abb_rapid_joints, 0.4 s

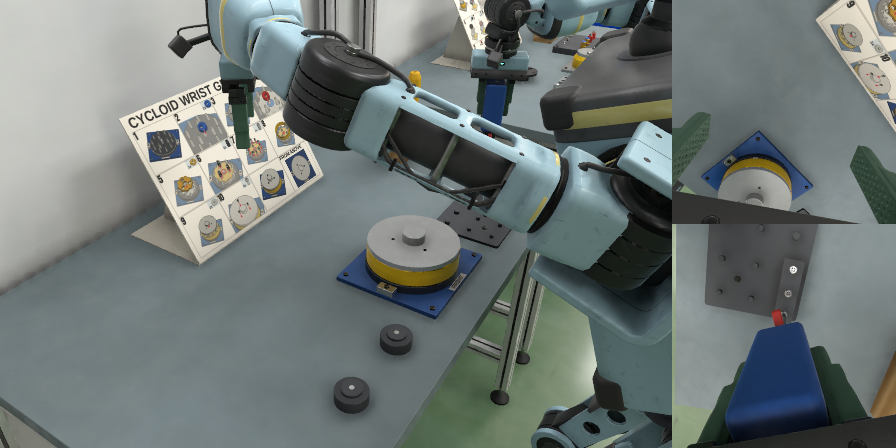R joints 136 72 -108 121 -81 91 113, 398 -355 191, 0 -1 -100, 91 41 0, 42. L joints 132 19 -101 54 -72 99 71, 618 188 302, 0 0 -100, 60 -80 0, 110. Torso joints 454. Base. Camera 12 855 688, 46 -70 -54, -84 -54 0
T_ROB_R: MoveAbsJ [135.6,72.2,-107.9,120.8,-81.0,91.5,113.0], vmax, fine, tool0;
T_ROB_R: g_MoveTo 41.9;
T_ROB_L: MoveAbsJ [131.8,19.3,-100.6,53.7,-71.8,98.8,70.8], vmax, fine, tool0;
T_ROB_L: g_MoveTo 109.5;
Set_torso [454.2];
Set_base [0.0,0.0,0.0];

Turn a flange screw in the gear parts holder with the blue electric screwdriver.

T_ROB_R: MoveAbsJ [135.5,72.2,-108.0,120.8,-81.1,91.3,113.0], vmax, fine, tool0;
T_ROB_R: g_MoveTo 31.8;
T_ROB_L: MoveAbsJ [131.8,19.2,-100.6,53.6,-71.8,98.8,70.7], vmax, fine, tool0;
Set_base [-0.2,-0.1,0.0];
